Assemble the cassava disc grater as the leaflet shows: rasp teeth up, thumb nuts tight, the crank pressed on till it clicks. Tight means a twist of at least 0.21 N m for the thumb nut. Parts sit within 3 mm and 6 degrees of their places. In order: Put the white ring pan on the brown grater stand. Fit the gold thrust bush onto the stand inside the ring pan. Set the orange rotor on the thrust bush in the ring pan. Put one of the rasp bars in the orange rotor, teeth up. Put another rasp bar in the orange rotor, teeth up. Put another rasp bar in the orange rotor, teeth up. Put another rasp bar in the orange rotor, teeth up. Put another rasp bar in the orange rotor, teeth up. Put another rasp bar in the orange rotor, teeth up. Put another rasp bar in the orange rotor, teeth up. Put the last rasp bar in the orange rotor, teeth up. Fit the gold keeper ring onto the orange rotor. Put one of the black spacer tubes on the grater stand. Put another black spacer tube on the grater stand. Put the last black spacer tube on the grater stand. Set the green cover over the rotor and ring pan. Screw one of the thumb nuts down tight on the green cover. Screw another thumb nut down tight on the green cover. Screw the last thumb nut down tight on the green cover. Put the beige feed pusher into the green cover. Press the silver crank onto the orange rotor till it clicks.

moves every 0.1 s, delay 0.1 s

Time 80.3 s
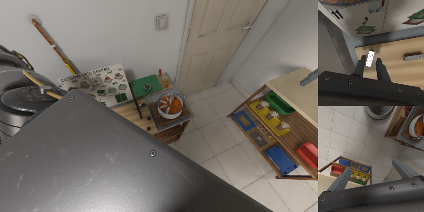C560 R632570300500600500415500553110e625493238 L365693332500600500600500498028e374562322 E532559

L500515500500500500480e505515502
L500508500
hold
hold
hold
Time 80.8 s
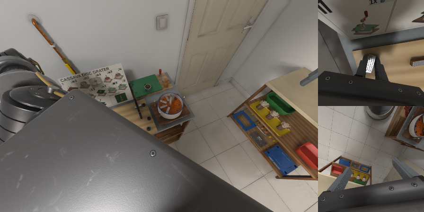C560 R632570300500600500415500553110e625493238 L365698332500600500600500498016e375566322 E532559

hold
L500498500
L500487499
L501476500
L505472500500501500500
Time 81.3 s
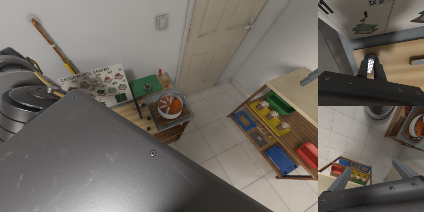C560 R632570300500600500415500553110e625493237 L365694331500600500600500498015e372561320 E532559

L512474500500503500500
L526477504500505500500
L541481507500507500500
L550482509499509500500
L556480510499511500500
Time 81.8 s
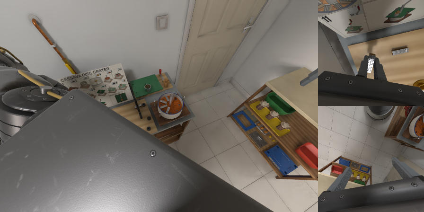C560 R632570300500600500415500553110e625493238 L379682334500600501599500489015e369552316 E532559

L558479510500511500500
L558480510500511500500
L558480510499511500500
L558481510499511500500
L559482511500511500500
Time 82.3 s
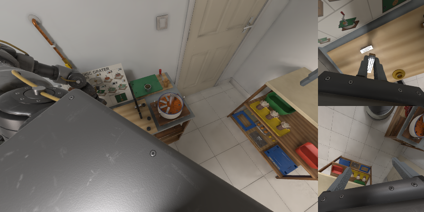C560 R632570300500600500415500553110e625493238 L410670339500600500595500469015e374555323 E532559

L559484511500511500500
L560483510500511500500
L560483510500511500500
L560483510499511500500
L560484510499511500500e549504535
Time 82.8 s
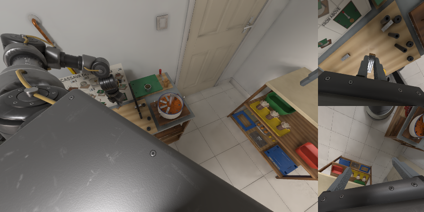C560 R632570300500600500415500553110e625493238 L443661345500600500586500449015e392562340 E532559

L558484511500511500500
L559484511500511500500
L560485510500511500500e558488528
L560485510500512500500e563482525
L559485512500512500500e562480519
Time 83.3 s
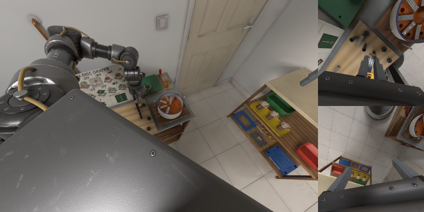C560 R632570300500600500415500553110e625493238 L475652351500600500574500432015e423558356 E532559

L560486511500512500500e562482514
L560487512501511500500e558489508
L560488511501511500500e557494503
L560489510500511500500e557492499
L559490510500512500500e556491495
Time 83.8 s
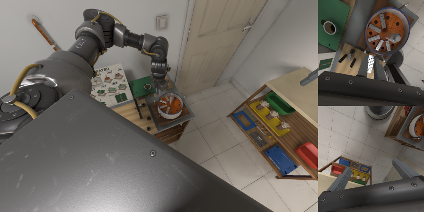C560 R632571300500600500415500553110e625493238 L507646357500600500557500418015e456553359 E532559

L558490510500511499500e558485493
L553494509501510499500e553486489
L541506507501508500500e544502488
L528520505500506500500e533516489
L515537503e520525490
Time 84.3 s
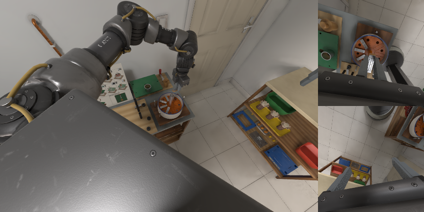C560 R632570300500600500415500553110e624493238 L534645362499600500541500409015e482551354 E532559

L505551501e511537491
L499560500
L497558500
L498545499
L499531499
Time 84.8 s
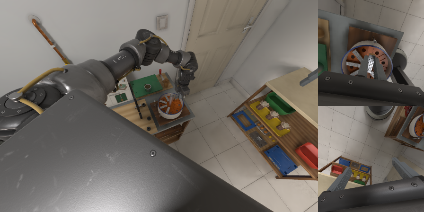C560 R632571300500600500415500553110e625493237 L537672362499600499540499408015e489571347 E532559

L498516500
hold
hold
hold
hold
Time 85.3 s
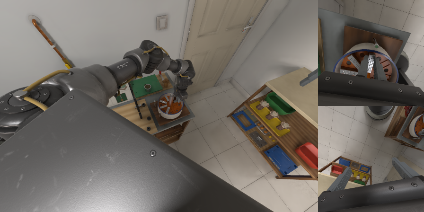C560 R632571300500600500415500553110e625493238 L537678362500600500540500408015e490574346 E532559

hold
L500503499
L500506499
L500507500
L500506501
L500506500
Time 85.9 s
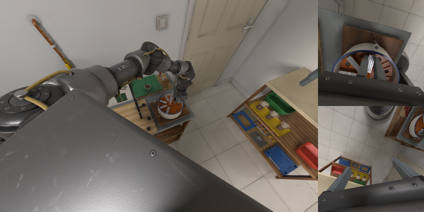C560 R632571300500600500415500553110e625493238 L537681362500600500540500408015e491576345 E532559

L500505500
L500503499
hold
hold
L500501500500500500515
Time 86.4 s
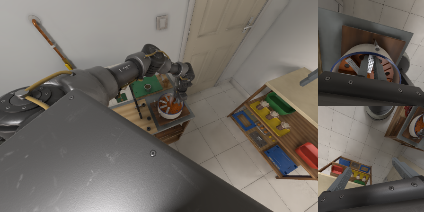C560 R632571300500600500415500553110e625493238 L537682362500600500540500408015e491577345 E532559

L500501500500500500511
hold
hold
hold
hold
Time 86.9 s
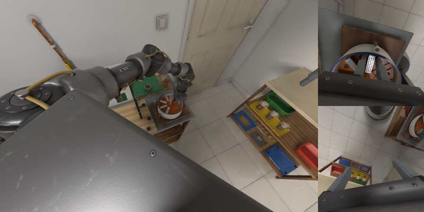C560 R632571300500600500415500553110e625493238 L537682362500600500540500408026e491577344 E532559

L500493500
L500481500
L500467500
L500452499
L500443499
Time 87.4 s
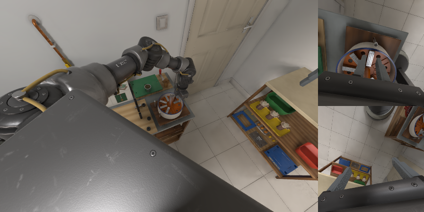C560 R632571300500600500415500553110e625493238 L537669362500600500540500408026e487567349 E532559

L500441500
L496446499500500500505
L492454498
L481471497
L468488495
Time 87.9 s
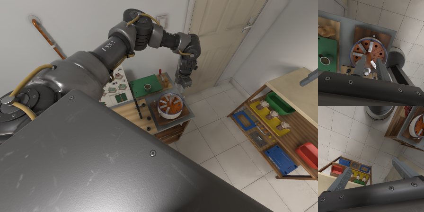C560 R632571300500600500415500553110e624493238 L533643362500600501540501408031e477550355 E532559

L456502493499500501497
L447511491
L442516490499500500500e448506508
L441516490
L442515490
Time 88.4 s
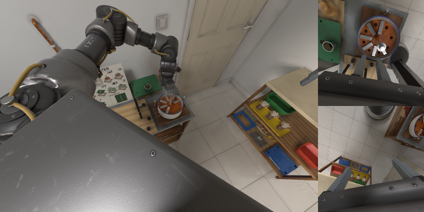C560 R632570300500600500415500553110e625493238 L506648357500600500540500408028e451551360 E532559

L442516490
L443517490
L442516489
L442516489
L443516489e448504484
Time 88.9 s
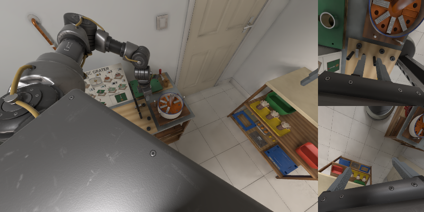C560 R632570300500600500415500553110e624493238 L474657351500600500540500408028e421556355 E532559

L444515490500501500500e450502481
L443515490e449502477
L443516489
L444516491
L442516491
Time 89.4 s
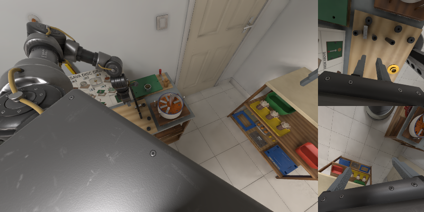C560 R632570300500600500415500553110e625493238 L443666346500600500539500408028e395558342 E532559

L442515490
L443515490
L444516490
L447516490
L454515492
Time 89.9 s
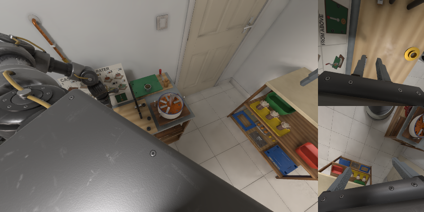C560 R632570300500600500415500553110e625493238 L412674341500600500539500408028e376556326 E532559

L466519494
L479526496
L490529498
L497528499
L500520500
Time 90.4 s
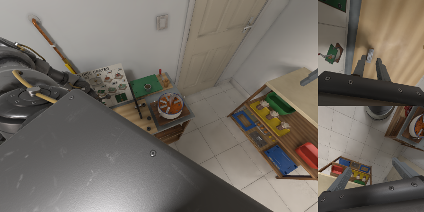C560 R632570300500600500415500553110e625493238 L401688338500600500539500408028e378561327 E532559

hold
hold
hold
L500500500
L500505500e500504499
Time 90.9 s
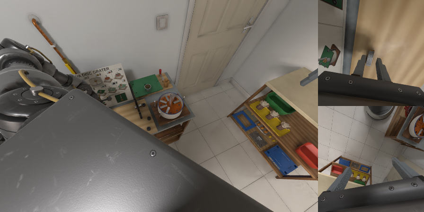C560 R632570300500600500415500553110e625493238 L401690339500600500539500408028e379563328 E532559

L500513499500501500500
L499518498
L499517499
L499511499500500500480
L500504500
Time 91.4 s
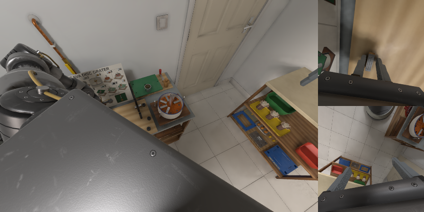C560 R632570300500600500415500553110e625493238 L401698338500600500538500407028e383568330 E532559

hold
hold
hold
hold
L500493500
L500481500
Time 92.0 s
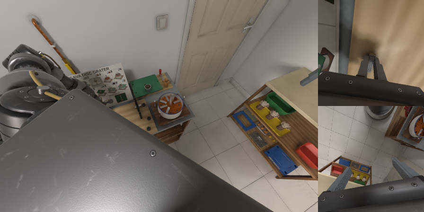C560 R632570300500600500415500553110e625493238 L401698338500600500538500407015e382568330 E532559

L500466499
L501451499
L504448500
L510453500499501500500
L523465501499503500500
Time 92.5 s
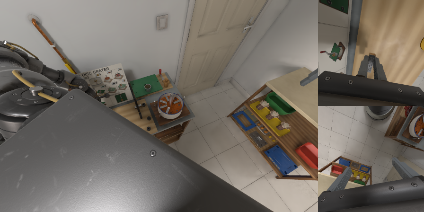C560 R632570300500600500415500553110e625493238 L402676338500600501538500407015e371554320 E532559

L538476504500506500500
L549483505500509500500
L557486505499510501500
L561487505499510501500
L560488505500510500500e540510538
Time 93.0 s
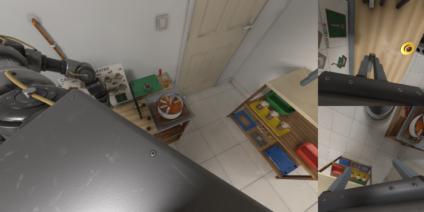C560 R632570300500600500415500553110e625493238 L426664340500600500525500403015e381557331 E532559

L561488504500510500500e545507539
L562488504500510500500e552507538
L561488504500509500500e555507534
L561487505500510500500e557502531
L560487505500510500500
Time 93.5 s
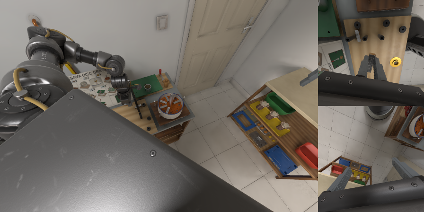C560 R632570300500600500415500553110e625493238 L459657343500600500506500400015e409560350 E532559

L559486505500510500500
L560486504500510500500e562490519
L559486504500509500500e562484515
L559486505500509500500e561487509
L559487505500510500500e559490504
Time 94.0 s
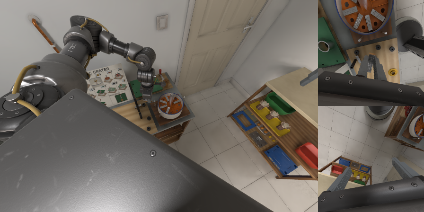C560 R632570300500600500415500553110e625493238 L492650346500600500488500401015e442555359 E532559

L560488505500510500500e560482501
Re500501500 L560488505500510499500e559481496
L558487505500510499500
L555489505501509499500
L546501504501507500500
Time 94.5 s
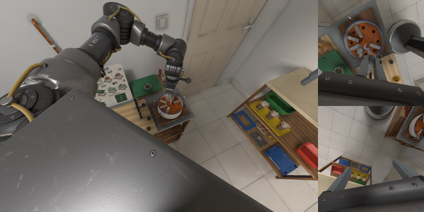C560 R632571300500600500415500553110e625493238 L524644349500600500470500405015e472549357 E532559

L535512503500506500500
L522530502
L509546502
L501556501
L498558500
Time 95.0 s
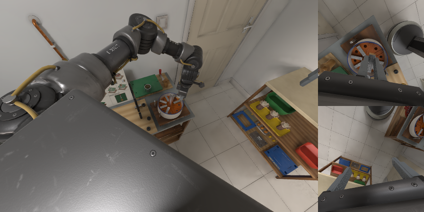C560 R632571300500600500415500553110e625493238 L538658350499600499463499407015e486561351 E532559

L498550499501500499500
L499537499
L499522499
L499509500
hold
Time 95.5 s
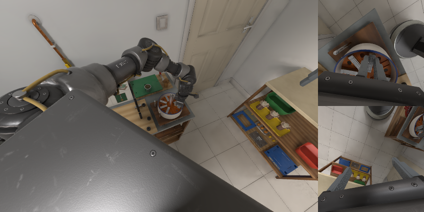C560 R632571300500600500415500553110e625493238 L538678350500600500463500407015e488573347 E532559

hold
hold
hold
L499503500
L499505500500501500500
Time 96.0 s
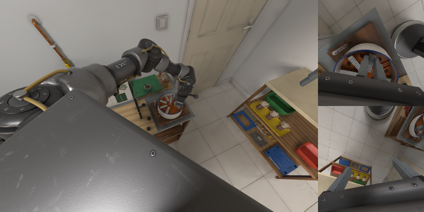C560 R632571300500600500415500553110e625493238 L537679350500600500463500407015e488573347 E532559

L499506500
L499506500
L499505500
L499504500
L500503500
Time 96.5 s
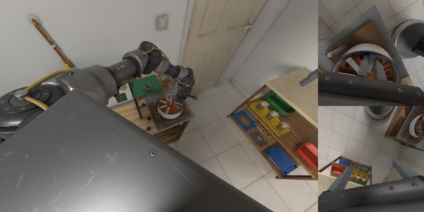C560 R632571300500600500415500553110e625493238 L537682350500600500462500407015e488575346 E532559

hold
hold
hold
L500501500500500500514
L500501500500500500511
hold
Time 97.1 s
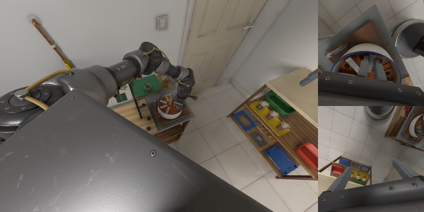C560 R632571300500600500415500553110e625493238 L537682350500600500462500407025e489575346 E532559

hold
L500493500
L500480500
L499467499
L498458498
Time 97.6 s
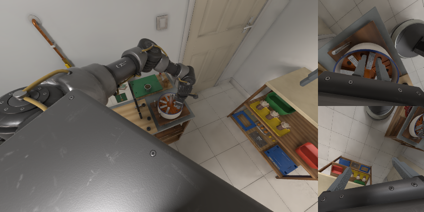C560 R632571300500600500415500553110e625493238 L537674350500600501462501407026e486570349 E532559

L492460493499498500503
L482471486499495499500
L471485478499492498500
L459498471498489498496
L450505471498486497500
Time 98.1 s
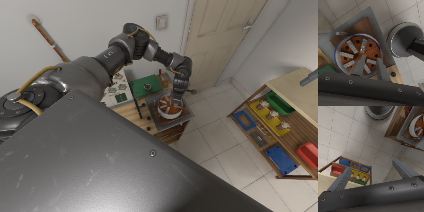C560 R632571300500600500415500553110e625493238 L525662341503600500473500404029e471563356 E532559

L445508477499485496500
L443509486499484496500
L441509496499483496500
L441508507499482496500
L444508517500482495500
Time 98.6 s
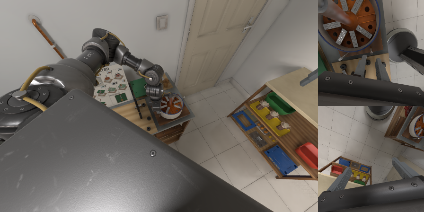C560 R632571300500600500415500553110e625493238 L494666335511599501504500400026e436568357 E532559

L444509524500482495500
L444509528501483496500
L445508528501484496500
L445508527501484496500
L451510524502485496500e457491477
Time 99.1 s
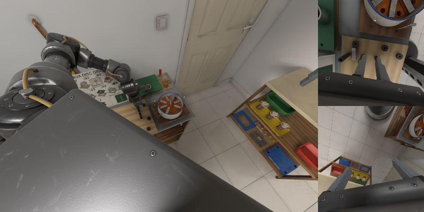C560 R632570300500600500415500553110e625493238 L464671350518598506536500407026e401566345 E532559

L461513520502486497500
L473521515501490498500
L485534508
L494538504
L498532501
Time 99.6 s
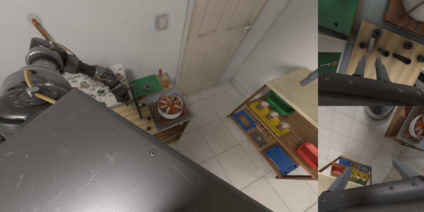C560 R632570300500600500415500553110e625493238 L451685356520598510548500413026e396570341 E532559

L499521500
L500509499
hold
hold
hold
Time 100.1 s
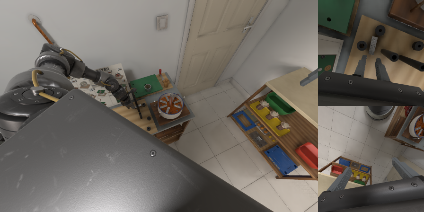C560 R632570300500600500415500553110e625493238 L451690356520598511548500412026e398574341 E532559

L503507501
L505513503
L505514502
L503511502
L502510501
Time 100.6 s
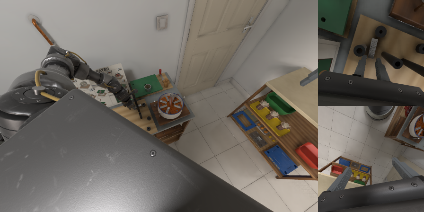C560 R632570300500600500415500553110e625493238 L452696357519598510548500412026e401578342 E532559

L502508501
L502505501
hold
hold
L499500500500499500483
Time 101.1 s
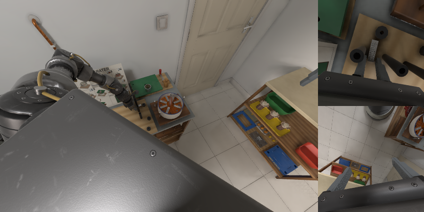C560 R632570300500600500415500553110e625493238 L453698358520598511548500412026e403580342 E532559

hold
hold
hold
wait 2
L500499499
L495498497
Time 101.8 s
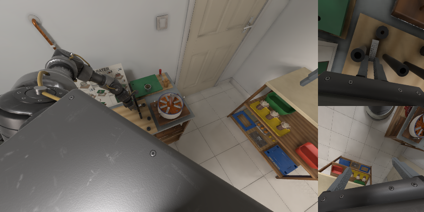C560 R632570300500600500415500553110e625493238 L453698358519598511549500413015e403579342 E532559

L489497494
L483498490
L480499489
L480500489
L482500490
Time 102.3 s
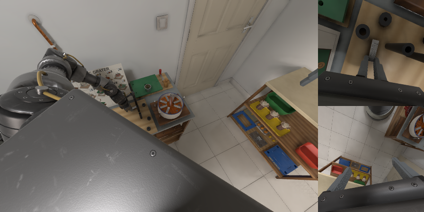C560 R632570300500600500415500553110e625493238 L444698353519598511549500413015e396577338 E532559

L487502493
L492502496
L497501498
hold
hold
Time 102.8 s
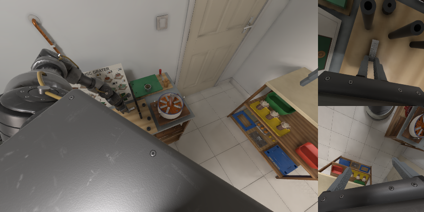C560 R632570300500600500415500553110e625493238 L440698351519598511549500413015e394577337 E532559

L500500500500500500515
L500500500500500500513
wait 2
L501500500
L506499503498500504500e512499509
L512497506496500508500
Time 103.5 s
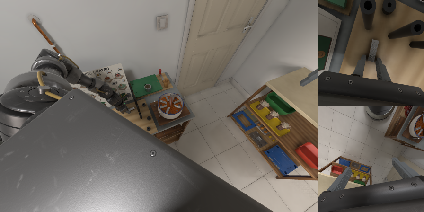C560 R632570300500600500415500553110e625493238 L440698351519598510549500413028e396577338 E532559

L514497508495500509500
L513499508495500510500
L511501507495500509500
L510501506496500508480
L506500503
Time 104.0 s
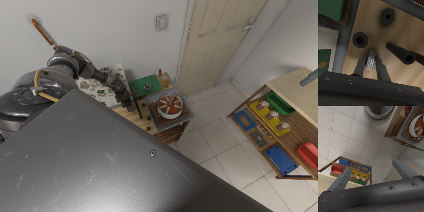C560 R632571300500600500415500553110e625493238 L447698355503600501549500413028e409579345 E532559

hold
hold
L499498500
L500487499
L500473499
